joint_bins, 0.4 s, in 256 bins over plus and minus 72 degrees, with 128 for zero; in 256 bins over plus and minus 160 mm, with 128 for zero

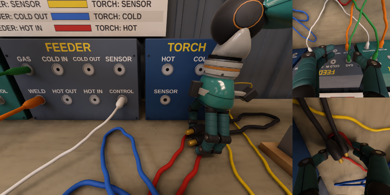R joints 91 57 -88 113 88 -68 -106, 409 -124 21, -1 9 -100, -100 0 1, 50, tips 0 -31 144, 12 35 146, -12 38 146. L joints 99 99 -67 128 106 -85 -47, 378 301 240, 21 -4 -98, 18 98 0, 34, tips 0 26 145, 12 -25 146, -12 -25 147. Torso joints 472. Base. Head 0 23. Camera 200 0 210, 92 0 -39, 0 -100 0

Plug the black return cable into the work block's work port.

130 130 129 131 130 126 129 177 128 120 127 128 129 128 128 130 128 128 128 128 128 128 128 128 69 128 128 128 128 128 128 128 128 128 128 128 128 128 128 128
